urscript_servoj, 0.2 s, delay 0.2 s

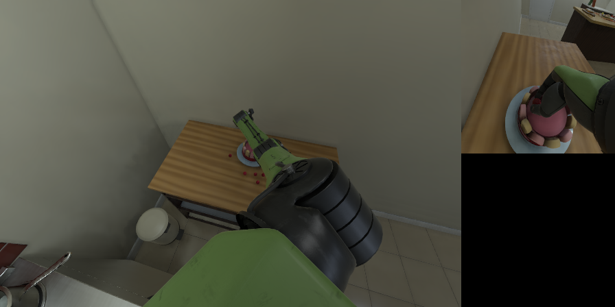R joints 29 33 45 -98 155, 413 -563 985, 17 -29 -94, -98 -16 -13, 8, tips 15 29 124, 16 59 125, 6 44 73, -10 41 64. Torso joints 944. Base. Camera 102 -49 1689, 42 -40 -82, -68 -73 0
servoj([0.5098, 0.5768, 0.7798, -1.7076, 2.7118])
rq_move(235)
set_thumb([0.015, 0.029, 0.124])
set_index([0.016, 0.059, 0.125])
set_middle([0.006, 0.044, 0.073])
set_ring([-0.010, 0.041, 0.064])
set_torso([0.944])
set_base([0.000, 0.000, 0.0000])

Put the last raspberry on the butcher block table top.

servoj([0.4624, 0.6241, 0.8929, -1.8275, 2.6565])
rq_move(255)
set_thumb([0.015, 0.034, 0.123])
set_index([0.017, 0.054, 0.124])
set_middle([0.006, 0.044, 0.069])
set_ring([-0.010, 0.041, 0.060])
set_base([0.000, 0.000, 0.0001])
